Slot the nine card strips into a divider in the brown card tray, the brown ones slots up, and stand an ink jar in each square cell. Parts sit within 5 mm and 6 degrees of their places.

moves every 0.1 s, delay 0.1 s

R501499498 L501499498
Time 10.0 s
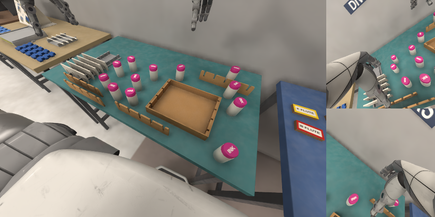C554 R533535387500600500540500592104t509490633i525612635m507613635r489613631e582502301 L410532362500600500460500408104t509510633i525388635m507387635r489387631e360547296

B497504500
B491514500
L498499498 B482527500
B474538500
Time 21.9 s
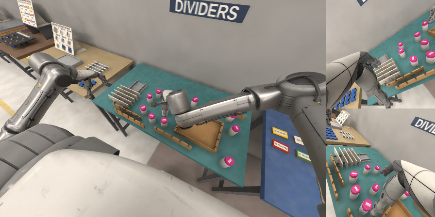C554 R500621346482598509497490599104t509490633i526612635m506613635r490544571e597554305 L410607362500600500460500408104t509510633i525388635m507387635r489387631e366597269

R517510463492521493500e480493508
R517508467495518492500e484497506
R517505472497515492500e486498505
R516503477498513493500e486495505
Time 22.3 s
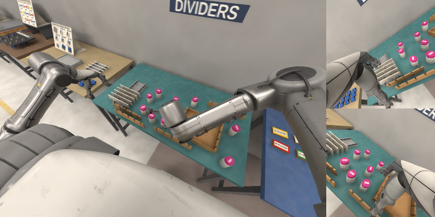C554 R507627330489599501530503595104t509490633i526612635m506613635r490544571e591552308 L410607362500600500460500408104t509510633i525388635m507387635r489387631e366596269

R514501481499510494500
R510499486499507495500
R507499489499504496500
R504499494500502497500
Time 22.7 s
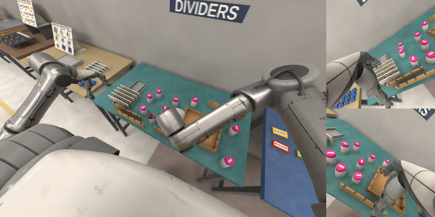C554 R514628321497600500547501588104t509490633i526612635m506613635r490544571e587552309 L410607362500600500460500408104t509510633i525388635m507387635r489387631e366597269

hold
hold
hold
hold
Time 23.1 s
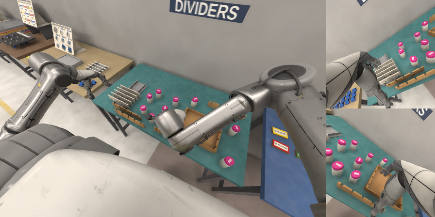C554 R515628320500600500549500587104t509490633i526612635m506613635r490544571e586552309 L410607362500600500460500408104t509510633i525388635m507387635r489387631e366597269

R501499498
R501498497
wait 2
R501501498t500502501i500499500
R501510498t501506501i500496501m500496500e498505500
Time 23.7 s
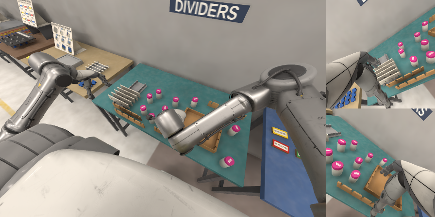C554 R515628319500600500549500587104t509490633i526612635m506613635r490544571e586552309 L410607362500600500460500408104t509510633i525388635m507387635r489387631e366597269

R500522498t501509501i500493500m500493500e495513500
R500536499t502510500i500490500m500490500e493523499
R500545499t501507500i500490500m500489500e494528498
R501548498i500490500m500489500e493532496
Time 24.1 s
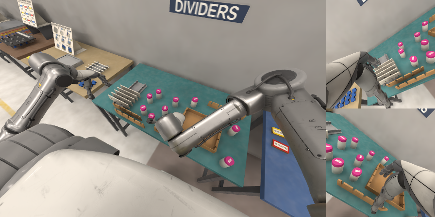C553 R515634319500600500549500587094t510496634i526606636m506607635r490544571e585557309 L410607362500600500460500408104t509510633i525388635m507387635r489387631e366597269

R501545498t501502499i500490500m500489500e494531495
R501535498t501506500i500489500m500489500e495523496
R501523498t501509500i500489500m500489500e496515497
R501512498t502510500i500489500m500489500e498508498
